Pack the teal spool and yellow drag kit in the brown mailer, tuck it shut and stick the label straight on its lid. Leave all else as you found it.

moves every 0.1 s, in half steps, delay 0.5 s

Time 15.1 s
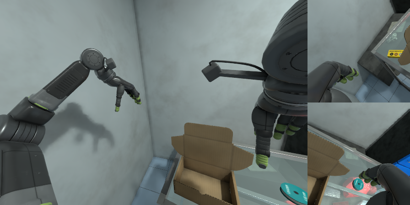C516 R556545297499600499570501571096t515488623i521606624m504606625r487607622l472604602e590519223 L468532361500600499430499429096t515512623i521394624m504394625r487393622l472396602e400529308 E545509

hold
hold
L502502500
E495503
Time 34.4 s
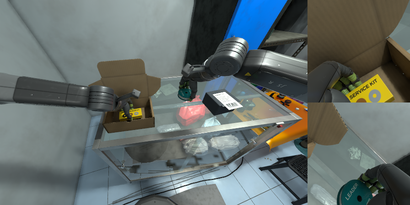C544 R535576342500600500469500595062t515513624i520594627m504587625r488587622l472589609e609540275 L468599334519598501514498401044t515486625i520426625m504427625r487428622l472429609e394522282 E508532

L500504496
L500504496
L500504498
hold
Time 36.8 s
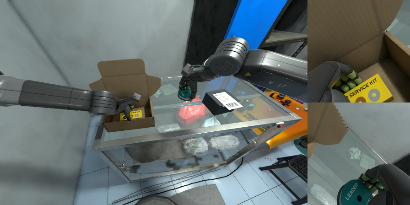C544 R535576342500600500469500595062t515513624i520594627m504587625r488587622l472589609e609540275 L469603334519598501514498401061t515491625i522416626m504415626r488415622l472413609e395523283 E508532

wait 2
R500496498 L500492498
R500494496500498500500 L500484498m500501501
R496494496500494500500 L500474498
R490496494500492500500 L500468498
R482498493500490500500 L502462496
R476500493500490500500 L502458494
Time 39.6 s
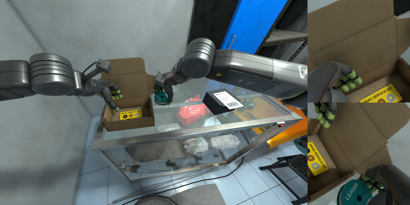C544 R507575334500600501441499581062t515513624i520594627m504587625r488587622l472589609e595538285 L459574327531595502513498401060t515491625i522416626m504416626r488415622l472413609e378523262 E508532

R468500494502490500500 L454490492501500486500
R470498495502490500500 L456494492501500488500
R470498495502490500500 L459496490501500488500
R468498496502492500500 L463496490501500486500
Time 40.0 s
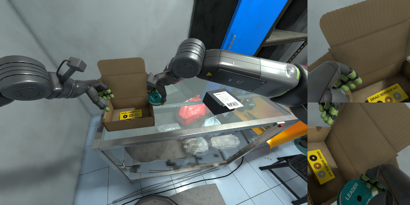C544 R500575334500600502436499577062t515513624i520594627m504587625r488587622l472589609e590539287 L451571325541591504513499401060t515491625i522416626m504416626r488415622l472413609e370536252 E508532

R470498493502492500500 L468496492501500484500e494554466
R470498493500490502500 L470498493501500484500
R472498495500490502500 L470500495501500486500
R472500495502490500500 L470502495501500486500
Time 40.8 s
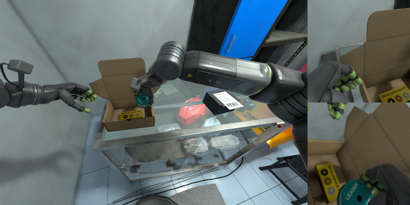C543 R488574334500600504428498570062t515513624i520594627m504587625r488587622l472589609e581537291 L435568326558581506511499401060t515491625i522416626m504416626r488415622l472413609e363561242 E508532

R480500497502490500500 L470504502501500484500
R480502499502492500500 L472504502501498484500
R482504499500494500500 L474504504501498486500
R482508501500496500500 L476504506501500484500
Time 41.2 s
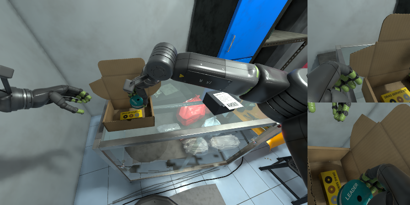C543 R482575334500600504424497565062t515513624i520594627m504587625r488587622l472589609e576538293 L429569325567574507510500401060t515491625i522416626m504416626r488415622l472413609e364570237 E508532

R482514501 L479506508501500484500
R482522501 L481508509501500484500
R484528501 L485506509501500486500
R488530499 L489504511501500486500
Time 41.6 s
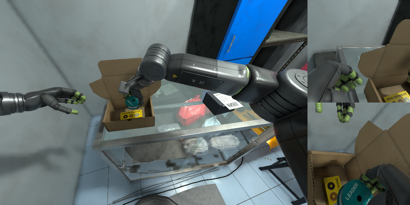C543 R477576334500600505420497560062t515513624i520594627m504587625r488587622l472589609e571539294 L422570326576565508511499401060t515491625i522416626m504416626r488415622l472413609e366579233 E508532

R494530500 L495504514501500490500
R498530500 L501504520501500492500
R498530500 L510504525
R500530500 L516502531
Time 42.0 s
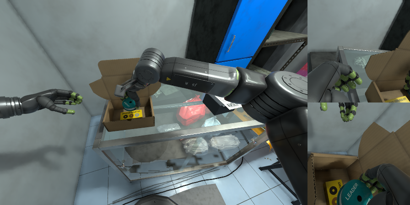C543 R473579334500600505419497559062t515513624i520594627m504587625r488587622l472589609e569540295 L418571327582557509511499401060t515491625i522416626m504416626r488415622l472413609e368582231 E508532

R502526500 L518500531
R502520498 L518502527
R502514498 L515502519
R502510498 L511500513
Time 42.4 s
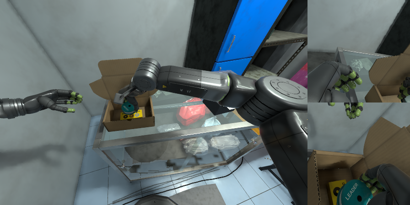C543 R471585335500600505419497559062t515513624i520594627m504587625r488587622l472589609e567544296 L417572331586551509511500401060t515491625i522416626m504416626r488415622l472413609e368584232 E508532

R502506498 L507498508
hold
hold
hold
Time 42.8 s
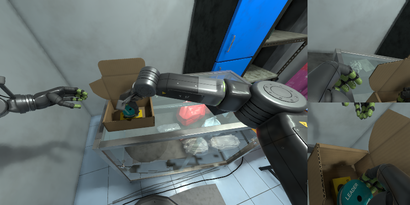C543 R471591335500600505419497559062t515513624i520594627m504587625r488587622l472589609e567547296 L419573337586550509510500401060t515491625i522416626m504416626r488415622l472413609e367579236 E508532

hold
hold
L504496496
hold
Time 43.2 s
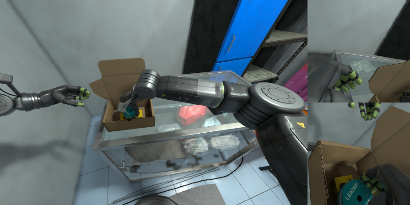C543 R471593335500600505419497559062t515513624i520594627m504587625r488587622l472589609e568548296 L421574339586550509511500401060t515491625i522416626m504416626r488415622l472413609e366577238 E508532

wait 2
R502500498
R502508498
R502514498
R502514498
R502510500
R500506498
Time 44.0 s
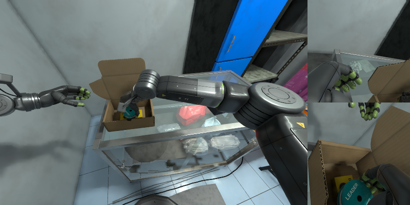C543 R471593335500600505419497559062t515513624i520594627m504587625r488587622l472589609e568548296 L421574339586550509511500401060t515491625i522416626m504416626r488415622l472413609e366577238 E508532

R500504498
R500502498
R502502498
R502502498
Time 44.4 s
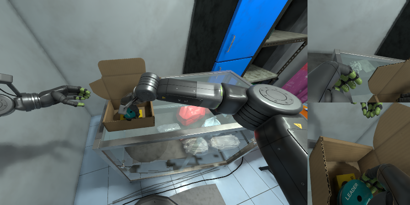C543 R471595335500600505419497559062t515513624i520594627m504587625r488587622l472589609e568549296 L421574339586550509511500401060t515491625i522416626m504416626r488415622l472413609e366577238 E508532

R502504498
hold
hold
hold
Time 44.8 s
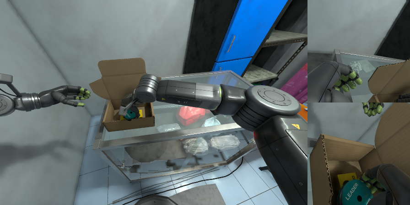C543 R471597335500600505419497559062t515513624i520594627m504586625r488587622l472589609e567550296 L421574339586550509511500401060t515491625i522416626m504416626r488415622l472413609e366577238 E508532

L507498508
L515498517
L525498516
L531500508
L534498499
L532498494
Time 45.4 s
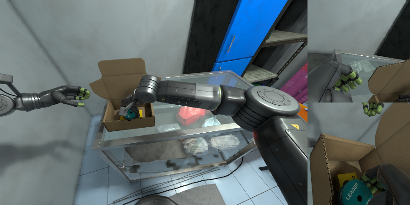C543 R471597335499600506419496559062t515514624i520594627m504586625r488587622l472589609e567550296 L421574339586550509511500401060t515491625i522416626m504416626r488415622l472413609e366577238 E508532

L523496488
L511498483e499506490
L505496480i499500500
L504498476
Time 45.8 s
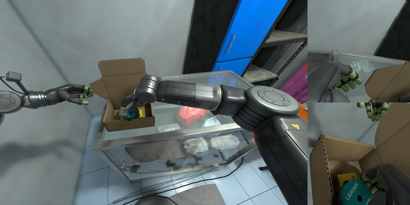C543 R471597335499600506419496559062t515513624i520594627m504586625r488587622l472589609e568550296 L425574343586550509511500401060t515491625i522416626m504416626r488415622l472413609e365573241 E508532

L504496474
L506496473
L510496473
L512496473
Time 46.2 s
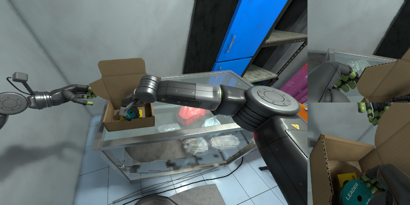C543 R471597335499600506419496559062t515514624i520594627m504586625r488587622l472589609e567550296 L429574341586550509511500401060t515491625i522416626m504416626r488415622l472413609e365572241 E508532

L514496475i501504500
L516498479
L520498478
L521498480i501504500
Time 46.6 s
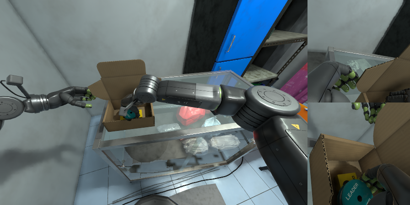C543 R471597335499600506419496559062t515513624i520594627m504586625r488587622l472589609e568550296 L430574337586550509511500401061t515491625i521414625m504416626r488415622l472413609e366576238 E508532

L515500485
hold
hold
hold
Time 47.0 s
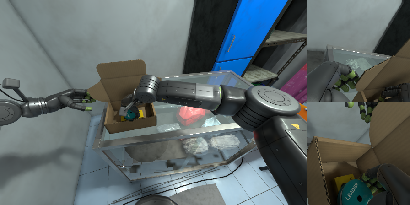C543 R471597335499600506419496559062t515513624i520594627m504586625r488587622l472589609e568550296 L432574333586550510511500401061t515491625i521414625m504416626r488415622l472413609e366579235 E508532

R502504498
R502506498
hold
hold
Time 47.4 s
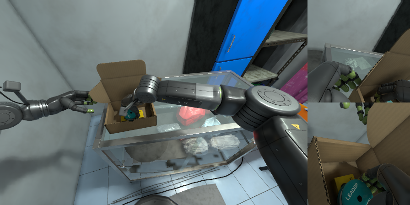C543 R471597335499600506419496559062t515513624i520594627m504586625r488587622l472589609e568550296 L435574330586550510511500401060t515491625i521416625m504416626r488415622l472413609e367580234 E508532

R502508500
hold
hold
Li500502500
hold
R504508498
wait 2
L507498491
L511500485
L515500483
L517500485502502500500
L519498489
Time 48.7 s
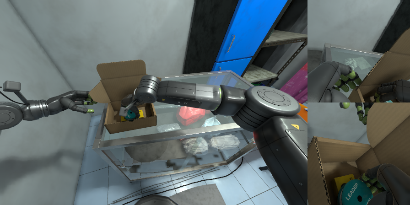C543 R471597335499600506419496559062t515513624i520594627m504586625r488587622l472589609e568551296 L435574330586550509511500401060t515491625i521416625m504416626r488415622l472413609e367580234 E508532

L521498490
L521498492
L522498494i501503501
L522498496
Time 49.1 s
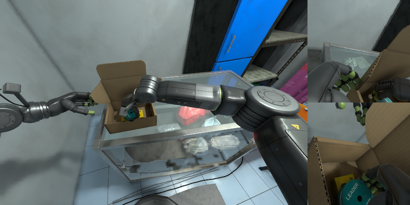C543 R471597335499600506419496559062t515513624i520594627m504586625r488587622l472589609e568551296 L436574328586550509511500401061t515491625i521415625m504416626r488415622l472413609e367581233 E508532

L522498496
L522498498i501503500
L520498501
L516498501
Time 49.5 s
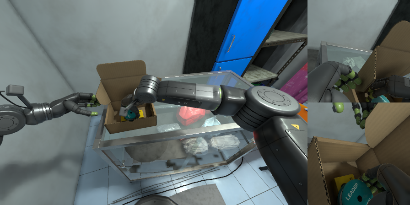C543 R471597335499600506419496559062t515513624i520594627m504586625r488587622l472589609e568551296 L440575327586550509511500401061t515491625i521415625m504416626r488415622l472413609e367581233 E508532

hold
hold
L502498498
Li500500499
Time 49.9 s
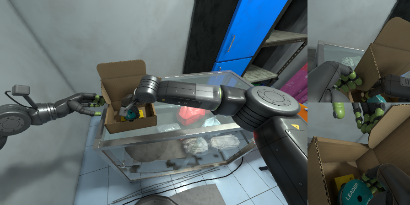C543 R471597335499600506419496559062t515513624i520594627m504586625r488587622l472589609e568551296 L443575327586550509511501401060t515491625i521417626m504416626r488415622l472413609e366579235 E508532

Li499499499
hold
Li500498500
Rt501512499
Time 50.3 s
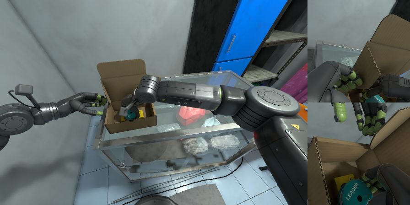C543 R471597336499600506419496559062t515513624i520594627m504586625r488587622l472589609e568551296 L445575328586550509510500401059t515491625i522418626m504416626r488415622l472413609e366577236 E508532

L506498500
L510498503i500498501
L514496505498500502500
L517498507
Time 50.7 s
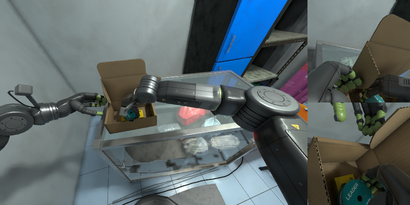C543 R471597336499600506419496559062t515513624i520594627m504586625r488587622l472589609e568551296 L445575327586550509510501401059t515491625i521418625m504416626r488415622l472413609e366578236 E508532

L517498507i500498500
L517498507
L515498507i500498500
L510498505
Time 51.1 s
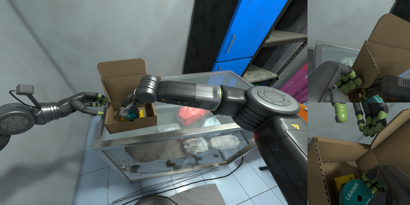C543 R471597336499600506419496559062t515513624i520594627m504586625r488587622l472589609e568551297 L445574328586550509510501401060t515491625i521417625m504416626r488415622l472413609e366577236 E508532

L504498500e498494498
L495498492
L487496489i500498500
L481498487i501498499
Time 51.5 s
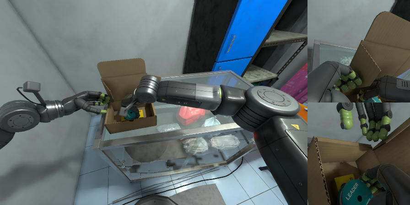C543 R471597336499600506419496559062t515513624i520594627m504586625r488587622l472589609e568551296 L448574330586551509510500401060t515491625i521416626m504416626r488415622l472413609e365572239 E508532

L479496490
L479498492
L482498495
L484498499
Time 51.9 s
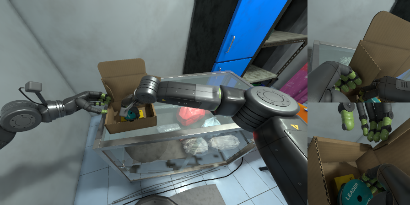C543 R471598336499600506419496559062t515513624i520594627m504586625r488587622l472589609e568551296 L448575329586551509511500401060t515491625i521416626m504416626r488415622l472413609e365571240 E508532

L488498501
Li500500501
Li500501501
hold
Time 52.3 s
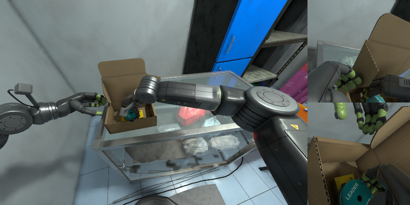C543 R471598336499600506419496559062t515513624i520594627m504586625r488587622l472589609e568551297 L444574327586551509511500401061t515491625i521415625m504416626r488415622l472413609e366577236 E508532

hold
Li500501500
hold
hold
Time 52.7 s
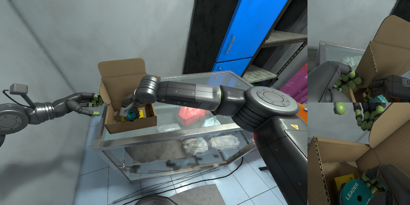C543 R471598336499600506419496559062t515513624i520594627m504586625r488587622l472589609e568551297 L441574328586551509510500401061t515491625i521414626m504416626r488415622l472413609e366579235 E508532

Li500501500
hold
L502500500
Li500502500
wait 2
L494496496502500498500i500501499
Rt499512499i500500501 L484496495
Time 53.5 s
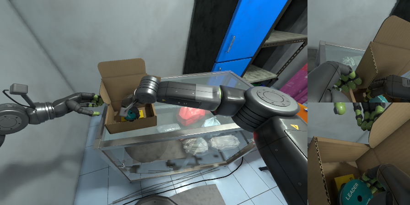C543 R471598336499600506419496559062t515513624i520594627m504586625r488587622l472589609e568551297 L441574328586551509510500401061t515491625i521415626m504416626r488415622l472413609e366579235 E508532

L474498498
L472498502i500499501
L472496504
L472494506
L472496506
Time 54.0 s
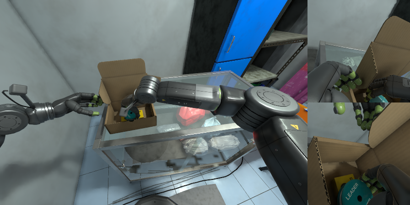C543 R471598336499600506419496559062t515513624i520594627m504586625r488587622l472589609e568551297 L440574327586550509510500401060t515491625i521417625m504416626r488415622l472413609e367580234 E508532

L476498504
L486500501
L496498498
hold
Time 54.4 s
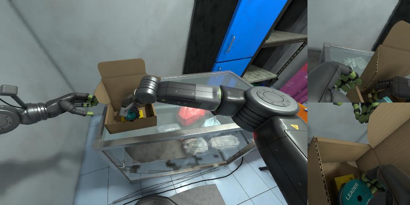C543 R471598336499600506419496559063t515513624i520596627m504586625r488587622l472589609e568551297 L435574328586550509510500401060t515491625i521416626m504416626r488415622l472413609e368583232 E508532

hold
hold
L500492502500498504500
L496484504501496508500
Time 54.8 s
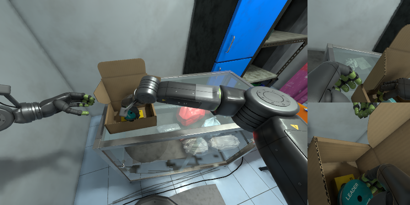C543 R471598336499600506419496559063t515513624i520596627m504586625r488587622l472589609e568551297 L430574328586550509510500401060t515491625i521416626m504416626r488415622l472413609e368585232 E508532

L495474508499496514500
L493468513497494518500
L493460515497492520500
L493456515498492522500
L495454514498494524500
L499452514498496524500
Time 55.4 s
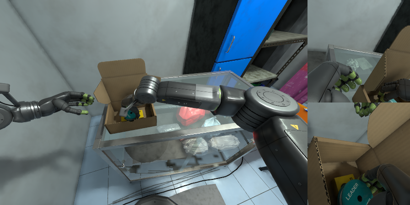C543 R471598336499600506419496559063t515513624i520596627m504586625r488587622l472589609e568551297 L430573329585552510512501401060t515491625i521416626m504416626r488415622l472413609e368583232 E508532

L507454516498498524500
L511452517498498524500
L515452519498498526500
L515450517498500526500
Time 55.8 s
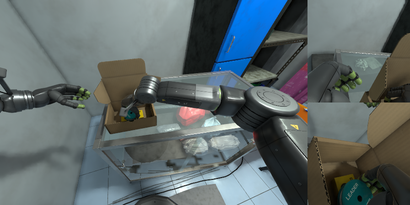C543 R471598336499600506419496559063t515513624i520596627m504586625r488587622l472589609e568551297 L427567331577563512516500401060t515491625i521416626m504416626r488415622l472413609e365574238 E508532

Rm501490500 L519452517498500526500
L519454515498500524500
L523458512498500524500e524426532
L523462510498500524500
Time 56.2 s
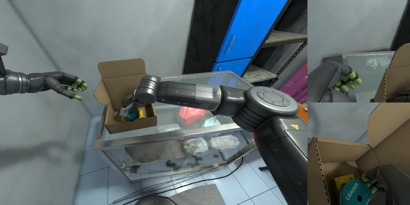C543 R471598336499600506419496559063t515513624i520596627m504586625r488587622l472589609e568551297 L427558335565575512518500402060t515491625i521416626m504416626r488415622l472413609e364558245 E508532

L525468510496500524500
L525472506498500524500
L528476504498500526500
L530480502498500526500
